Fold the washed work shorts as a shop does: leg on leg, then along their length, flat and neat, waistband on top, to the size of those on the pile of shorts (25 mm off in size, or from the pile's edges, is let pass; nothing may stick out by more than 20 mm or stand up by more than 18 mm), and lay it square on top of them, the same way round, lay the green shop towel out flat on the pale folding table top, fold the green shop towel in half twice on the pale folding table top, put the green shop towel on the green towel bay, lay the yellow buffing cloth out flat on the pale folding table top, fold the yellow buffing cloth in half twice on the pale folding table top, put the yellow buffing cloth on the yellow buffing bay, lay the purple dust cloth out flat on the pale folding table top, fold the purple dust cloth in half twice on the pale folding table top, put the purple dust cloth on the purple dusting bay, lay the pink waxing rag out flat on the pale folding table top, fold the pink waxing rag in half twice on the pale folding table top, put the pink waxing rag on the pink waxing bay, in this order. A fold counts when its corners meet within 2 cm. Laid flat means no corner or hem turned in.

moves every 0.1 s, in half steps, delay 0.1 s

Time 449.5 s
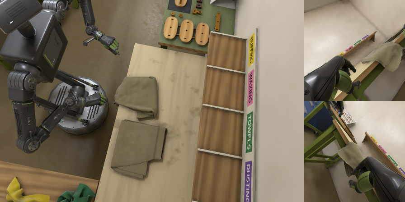C569 R440834368556583498575450544008t515530624i515563625m507543574r490540566l478539560e358788294 L458816449563564457451576542017t515475624i516431626m506456574r490460566l479461560e399760539

R495502490519514479500
R493502491519514481500
R494502494517512483500
R496502494513510487500
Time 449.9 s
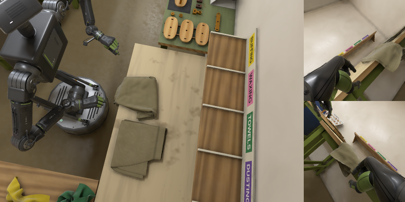C569 R439835367567574503571435528008t515530624i515563625m507543574r490540566l478539560e350790297 L458816449563564457451576542017t515475624i516431626m506456574r490460566l479461560e399760539

R498500496509508491500
R500498498504504494500
hold
hold
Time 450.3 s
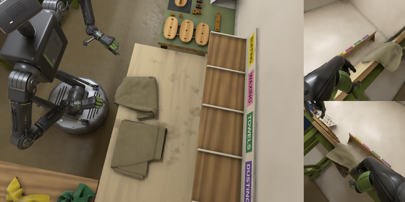C569 R439835366572570504567429521008t515530624i515563625m507543574r490540566l478539560e347792299 L458816449563564457451576542017t515475624i516431626m506456574r490460566l479461560e399760539

hold
hold
R502500498
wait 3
R500502500 L500500498
R500508500e504508498 L500508498e506506498
R500518500e504518498 L502518500e506516500
R502526498e502528498 L502526500e502528500
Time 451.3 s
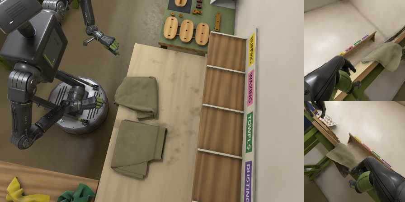C569 R439836366572570504567429522008t515530624i515563625m507543574r490540566l478539560e348793299 L457817449563564457451576542017t515475624i516431626m506456574r490460566l479461560e399760539

R500534498e500536500 L500534500e500536500
R500544500e500542500 L500542498e500544500
R500552500e500546504 L500550498e500550498
R502548500e500544504 L500548500e500548498
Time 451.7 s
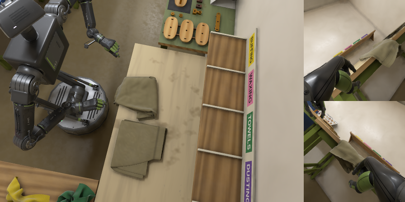C569 R439844366572570504567429522008t515530624i515563625m507543574r490540566l478539560e348800299 L458825449563564457451576542017t515475624i516431626m506456574r490460566l479461560e400768539

R500544498e500542500 L500544500e500542500
R500542498e500542500 L502542498e500544500
R500538498e500540500 L502538498e500540500
R500540500e500540500 L500540500e500540500
